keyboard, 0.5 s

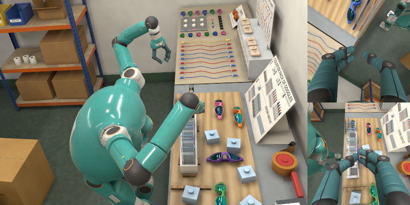R 77 878 1085, 12 71 70, 99 -7 -10, 0, tips 0 -8 145, 12 6 146, -12 5 146. L -46 952 1646, 18 98 -1, -89 16 -42, 16, tips 0 17 145, 12 -16 146, -12 -16 147. Base. Camera 1220, -6 60 79, 99 11 0

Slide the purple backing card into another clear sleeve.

R> a4 f23 s35 i11 l1 L> x1
